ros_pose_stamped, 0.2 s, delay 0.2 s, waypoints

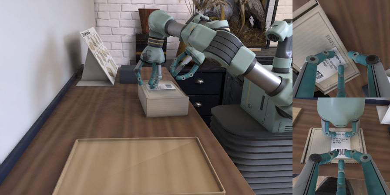R 445 -35 126, 70 4 -72, -28 -90 -33, 20, tips 0 -18 147, 16 9 147, -16 9 147. L 560 -23 91, 17 1 -99, 98 8 17, 41, tips 0 29 147, 24 -14 147, -25 -15 147. Base. Camera 641 926 370, -7 -94 -34, -100 7 1
right_pose: {position: {x: 0.4452, y: -0.0352, z: 0.1259}, orientation: {x: -0.905, y: 0.198, z: -0.363, w: 0.104}}
right_gripper: {position: 0.0205}
right_thumb: {thumb_x: 0.0000, thumb_y: -0.0181, thumb_z: 0.1467}
right_index: {index_x: 0.0157, index_y: 0.0092, index_z: 0.1467}
right_middle: {middle_x: -0.0157, middle_y: 0.0094, middle_z: 0.1467}
left_pose: {position: {x: 0.5603, y: -0.0231, z: 0.0910}, orientation: {x: 0.674, y: 0.734, z: 0.063, w: 0.057}}
left_gripper: {position: 0.0408}
left_thumb: {thumb_x: 0.0000, thumb_y: 0.0288, thumb_z: 0.1468}
left_index: {index_x: 0.0239, index_y: -0.0140, index_z: 0.1468}
left_middle: {middle_x: -0.0246, middle_y: -0.0147, middle_z: 0.1468}
base: {forward: 0.0000, left: 0.0000, turn_left: 0.000}

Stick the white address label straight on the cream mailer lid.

right_pose: {position: {x: 0.4451, y: -0.0355, z: 0.1266}, orientation: {x: -0.905, y: 0.199, z: -0.362, w: 0.104}}
right_gripper: {position: 0.0204}
right_thumb: {thumb_x: 0.0000, thumb_y: -0.0182, thumb_z: 0.1467}
right_index: {index_x: 0.0152, index_y: 0.0091, index_z: 0.1466}
right_middle: {middle_x: -0.0155, middle_y: 0.0092, middle_z: 0.1468}
left_pose: {position: {x: 0.5605, y: -0.0239, z: 0.0841}, orientation: {x: 0.675, y: 0.733, z: 0.063, w: 0.056}}
left_gripper: {position: 0.0480}
left_thumb: {thumb_x: 0.0000, thumb_y: 0.0289, thumb_z: 0.1468}
left_index: {index_x: 0.0289, index_y: -0.0200, index_z: 0.1487}
left_middle: {middle_x: -0.0272, middle_y: -0.0192, middle_z: 0.1486}
